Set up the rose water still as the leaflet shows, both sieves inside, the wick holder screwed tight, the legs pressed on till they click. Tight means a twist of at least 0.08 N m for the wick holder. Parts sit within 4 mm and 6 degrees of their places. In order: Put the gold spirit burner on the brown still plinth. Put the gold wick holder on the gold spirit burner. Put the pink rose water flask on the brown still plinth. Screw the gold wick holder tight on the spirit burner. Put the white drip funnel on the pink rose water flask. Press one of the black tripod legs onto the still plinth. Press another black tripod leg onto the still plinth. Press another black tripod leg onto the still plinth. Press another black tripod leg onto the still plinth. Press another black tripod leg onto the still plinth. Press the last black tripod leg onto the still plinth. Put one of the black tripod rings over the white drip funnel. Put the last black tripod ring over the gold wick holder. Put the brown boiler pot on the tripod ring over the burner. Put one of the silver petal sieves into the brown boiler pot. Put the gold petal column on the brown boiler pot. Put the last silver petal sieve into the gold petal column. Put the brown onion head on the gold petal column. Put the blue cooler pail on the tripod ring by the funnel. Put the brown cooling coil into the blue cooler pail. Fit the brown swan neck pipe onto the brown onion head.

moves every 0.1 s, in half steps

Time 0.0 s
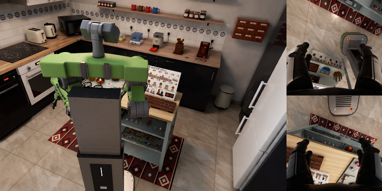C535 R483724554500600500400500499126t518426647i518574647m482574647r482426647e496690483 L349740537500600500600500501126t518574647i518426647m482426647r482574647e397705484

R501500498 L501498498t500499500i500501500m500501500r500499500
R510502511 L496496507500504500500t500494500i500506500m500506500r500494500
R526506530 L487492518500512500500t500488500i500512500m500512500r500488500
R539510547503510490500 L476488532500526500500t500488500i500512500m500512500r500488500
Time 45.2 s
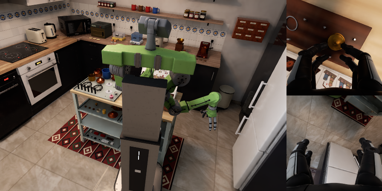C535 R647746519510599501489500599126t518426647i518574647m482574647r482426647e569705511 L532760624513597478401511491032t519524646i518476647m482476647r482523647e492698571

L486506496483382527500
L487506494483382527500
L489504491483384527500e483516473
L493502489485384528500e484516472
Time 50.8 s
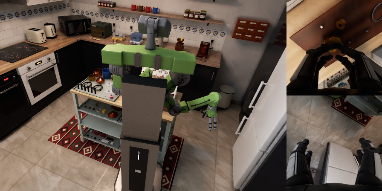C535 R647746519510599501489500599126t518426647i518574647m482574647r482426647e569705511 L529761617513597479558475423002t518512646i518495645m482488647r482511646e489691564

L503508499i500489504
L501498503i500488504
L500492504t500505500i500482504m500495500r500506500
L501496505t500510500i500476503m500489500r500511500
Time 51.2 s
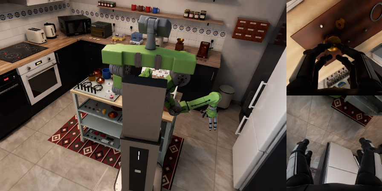C535 R647746519510599501489500599126t518426647i518574647m482574647r482426647e569705511 L529760616512597478558475423017t518514646i518482648m482486647r482514646e489691564

Lt500511500i500488499m500489500r500511500
Lt500507500i500497498
Li500504498
hold
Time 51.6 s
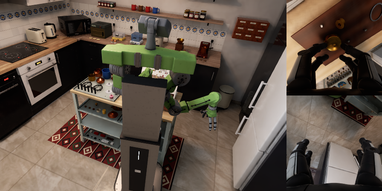C535 R647746519510599501489500599126t518426647i518574647m482574647r482426647e569705511 L529759617512597478558475423032t518523646i518475647m482477647r482523646e489691564

L505504503499488502500
L507502500495462509500
L510502495491432515500
L516502493486404522500
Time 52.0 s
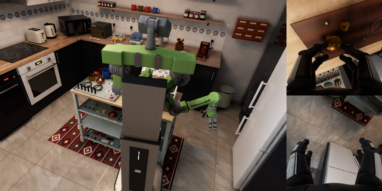C535 R647746519510599501489500599126t518426647i518574647m482574647r482426647e569705511 L530759615513597478582477448031t518523646i518476647m482477647r482523646e489692564

L519502495486388527500
L521500501485382528500
L522502506485382528500
L523502509484384526500
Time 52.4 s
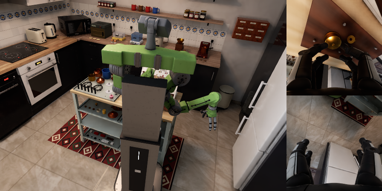C535 R647746519510599501489500599126t518426647i518574647m482574647r482426647e569705511 L534758615512597478596495529031t518523646i518476647m482477647r482523646e490694564

L522504511484382526500
L518506513486382527500
L514506516485382528500
L512508519485382528500
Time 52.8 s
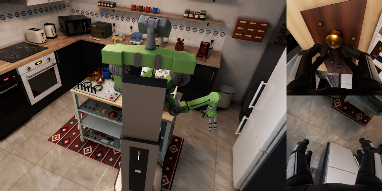C535 R647746519510599501489500599126t518426647i518574647m482574647r482426647e569705511 L537759617512597478542515590031t518523646i518476647m482477647r482523646e492696566

L508508521484382526500
L503508523486382527500
L498508522485382528500
L496510521485382528500
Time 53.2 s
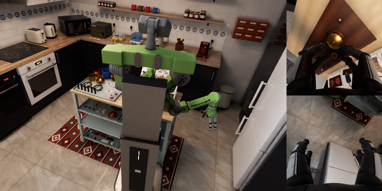C535 R647746519510599501489500599126t518426647i518574647m482574647r482426647e569705511 L536759621512597478458525587031t518523646i518476647m482477647r482523646e494697570

L494510517484382526500
L491510515484384526500
L488508512486384527500
L486508508485382528500
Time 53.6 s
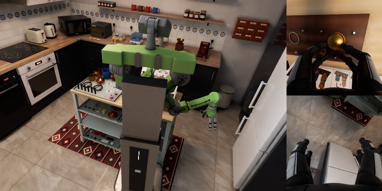C535 R647746519510599501489500599126t518426647i518574647m482574647r482426647e569705511 L534760624512597478404518523031t518523646i518476647m482477647r482523646e493699571

L485508505485382528500
L485506502484382526500
L486506496484382526500
L486506492483382527500
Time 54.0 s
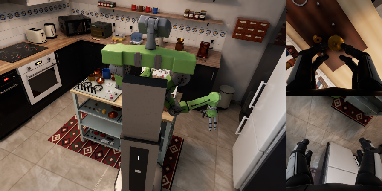C535 R647746519510599501489500599126t518426647i518574647m482574647r482426647e569705511 L530761623513597478418498442031t518523646i518476647m482477647r482523646e491702570

L489504491485384528500
L493502489485384528500
L498502487484392526500
L502502489488408521500
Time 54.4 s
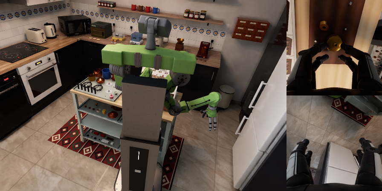C535 R647746519510599501489500599126t518426647i518574647m482574647r482426647e569705511 L528760620512597478486480403031t518523646i518476647m482477647r482523646e489705567

L502502492491434515500t500495500i500505500m500505500r500495500
L503504499496468507500t500490500i500511500m500511500r500490500
Lt500497499i500505499m500505499r500495499
Lt500488496i500519493m500519493r500481493
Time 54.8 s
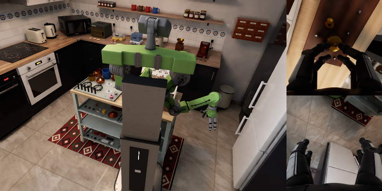C535 R647746519510599501489500599126t518426647i518574647m482574647r482426647e569705511 L528760619513597478508477403017t518517646i518484646m482484646r482516646e489706566

Lt500497500i500503500m500503500r500498500
Lt500498501i500502501m500502501r500499501
L503504502t500501502r500504503
Lt500492497i500513495m500512495r500488495
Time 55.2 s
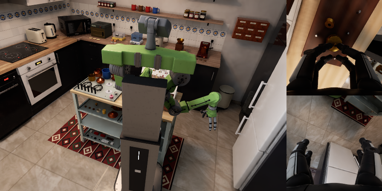C535 R647746519510599501489500599126t518426647i518574647m482574647r482426647e569705511 L528760619513597478507477403009t518513646i518488646m482489646r482512646e489706566

Lt500500501i500500501m500499501r500500501
Lt500496499i500507498m500506498r500494498
L503508502t500503502i500494503m500495503r500505503
L504514500
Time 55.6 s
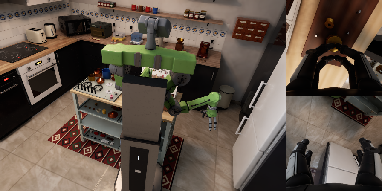C535 R647746519510599501489500599126t518426647i518574647m482574647r482426647e569705511 L528760619513597478507477403002t518510646i518492646m482492646r482509645e489706566

L504516500
hold
L503510502i500497500m500499500
hold
L503508502499500502500
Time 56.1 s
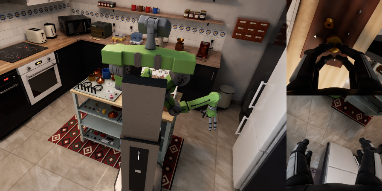C535 R647746519510599501489500599126t518426647i518574647m482574647r482426647e569705511 L528761618513597478507477403006t518512647i518490645m482489647r482512647e489706565

Li500496502
L502508504
L502510504501510498500
L503516507504532493500i500496502
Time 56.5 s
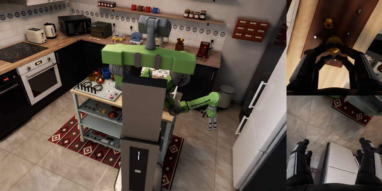C535 R647746519510599501489500599126t518426647i518574647m482574647r482426647e569705511 L528761619513597478505477403007t518512647i518489646m482489647r482512647e489706566

L504522509507556488500
L505526510509578485500
L509526512511592481500i500494503
L510526511511596481500
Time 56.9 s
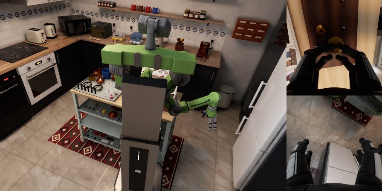C535 R647746519510599501489500599126t518426647i518574647m482574647r482426647e569705511 L530762621514597479448489416009t519516648i518490645m482488647r482512647e490705567

L513524510511598481500t500496499
L512522512511598481500t500495498i500493504
L512522512512598479500t499494498
L513522513515596479500
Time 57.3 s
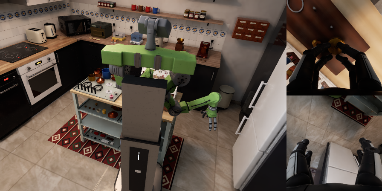C535 R647746519510599502489500599126t518426647i518574647m482574647r482426647e569705511 L532763621513596476406505467014t522513646i518483649m482488647r482512647e491702570

L515520514517598480500i500502500
L518520513517598480500t496499500i500505498m500501499r500499499
L521520512516598477500t496500502m500499500
L521520508516598477500m500499500
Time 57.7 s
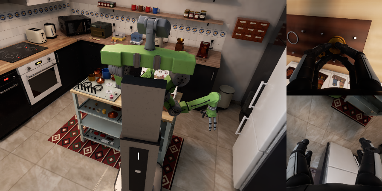C535 R646746519510599501489500599126t518426647i518574647m482574647r482426647e569705511 L534762622512596476408520535004t522507643i518487647m482489646r482511646e493700572

L522520506517598475500t495503503
L522518499515598476500t496507504
L521518492515598476500t495509505
L517518487515596476500t496511506r500501501
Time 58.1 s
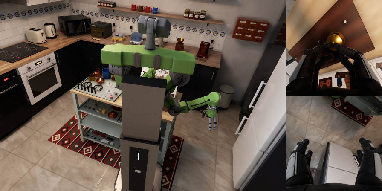C535 R647746519510599501489500599126t518426647i518574647m482574647r482426647e569705511 L537762621512597478456525586002t518505643i518487647m482488647r482511646e494699571

L510518483513596475500t496513507i500502499
L506518483512596477500t497515507
L501518482512598477500t497517508i500503499
L499518483510598476500t498519508
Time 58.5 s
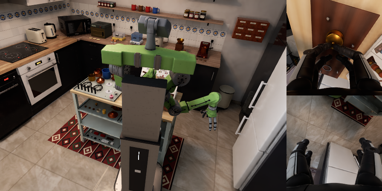C535 R647746519510599501489500599126t518426647i518574647m482574647r482426647e569705511 L537761618512597479524518595003t516504644i518486647m482488647r482512647e494699568

L498520485510598476500t498520508
L497522486509598477500t498521507i500504498
L493524489509598477500t500520506i500505498
L488524493512598477500t502503500i500507499
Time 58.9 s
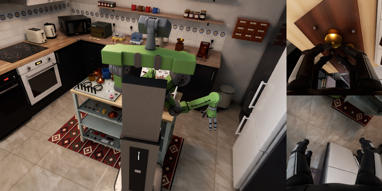C535 R647746519510599501489500599126t518426647i518574647m482574647r482426647e569705511 L536760614512597478580504559026t515525651i518484646m482488647r482512647e492699565

L485524498512598477500t504490497
L484524504512600477500t503487496i500509500
Re489500498 L485526510510600476500i500509500e480498479
Re489502498 L489528510510600476500i500509501e481496481
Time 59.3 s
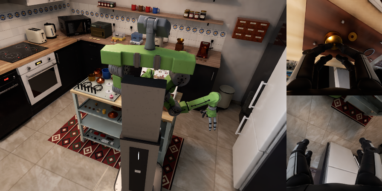C535 R646746519510599501489500599126t518426647i518574647m482574647r482426647e569705511 L532760615512597479599487495008t518513647i518489644m482488647r482512647e490698563

L494528506510600476500
L495526501509600477500
L493522500508592479500i500498504
L495520501506578483500i500494506
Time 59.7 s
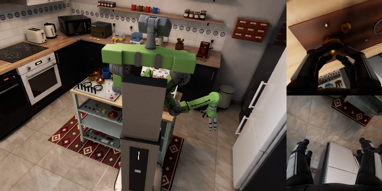C535 R647746519510600501489500599126t518426647i518574647m482574647r482426647e569706511 L530762616513597480572477435000t518513647i518499643m482488647r482512647e489696563

L496518500503554488500i500491506
L499518497499528495500i500488507
L500518496i500486507
Li500484507
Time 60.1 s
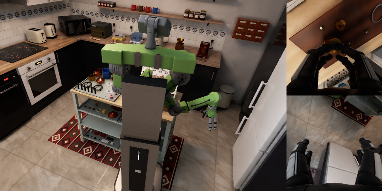C535 R647746519510599501489500599126t518426647i518574647m482574647r482426647e569705511 L530762617514597479558475423000t518513647i518498644m482488647r482512647e489695564

Li500482507
L500516496i500480507
L500510496i500478507
L499508497t500503500i500472507m500496500r500504500
